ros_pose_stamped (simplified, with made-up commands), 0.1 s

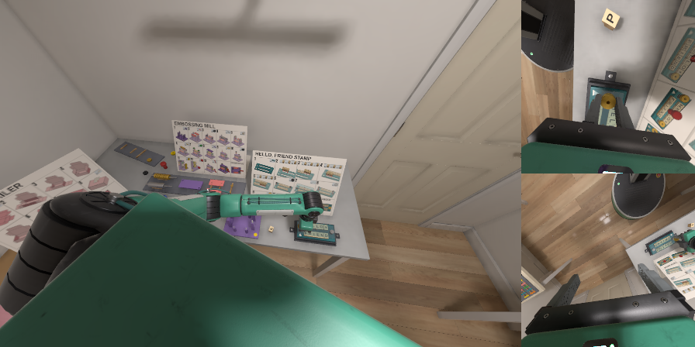R 406 -412 494, 0 0 -100, 0 100 0, 110. L 471 18 64, 0 0 -100, 94 34 0, 25. Base. Head 29 52. Camera 120 34 827, 54 30 -78, 48 -88 0
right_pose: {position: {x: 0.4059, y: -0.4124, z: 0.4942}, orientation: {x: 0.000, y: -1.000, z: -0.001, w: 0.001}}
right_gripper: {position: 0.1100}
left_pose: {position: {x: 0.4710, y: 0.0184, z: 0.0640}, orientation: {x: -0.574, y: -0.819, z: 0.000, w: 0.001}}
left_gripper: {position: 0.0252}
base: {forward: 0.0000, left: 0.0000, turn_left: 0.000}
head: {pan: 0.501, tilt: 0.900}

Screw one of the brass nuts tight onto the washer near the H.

right_pose: {position: {x: 0.4061, y: -0.4123, z: 0.4942}, orientation: {x: 0.000, y: -1.000, z: -0.001, w: 0.001}}
left_pose: {position: {x: 0.4709, y: 0.0192, z: 0.0612}, orientation: {x: -0.620, y: -0.785, z: 0.000, w: 0.001}}
left_gripper: {position: 0.0000}
base: {forward: -0.0001, left: -0.0002, turn_left: 0.000}
